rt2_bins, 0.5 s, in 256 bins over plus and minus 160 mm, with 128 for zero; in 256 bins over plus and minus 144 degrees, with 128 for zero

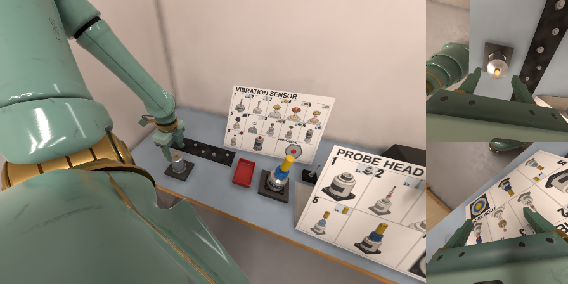R 547 -226 250, 0 0 -100, -5 100 0, 110. L 247 432 128, 0 1 -100, 91 40 0, 67. Base. Head 48 45. Camera 111 61 546, 47 53 -71, 74 -67 0

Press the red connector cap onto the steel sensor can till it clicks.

0 128 128 128 128 128 128 0 128 129 131 128 128 130 100 128 128 128 128 128
